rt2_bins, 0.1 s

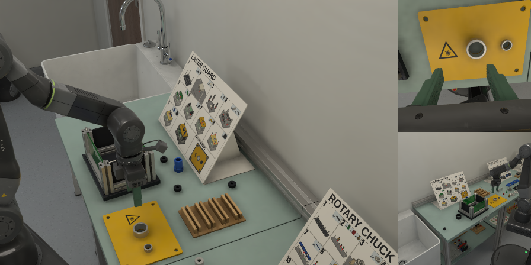R 377 -161 1014, 0 0 -100, -40 -92 0, 59. Base. Camera -224 -1004 1923, 59 58 -57, 69 -72 -1

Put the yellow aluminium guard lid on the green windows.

0 126 123 126 128 128 128 117 128 128 128
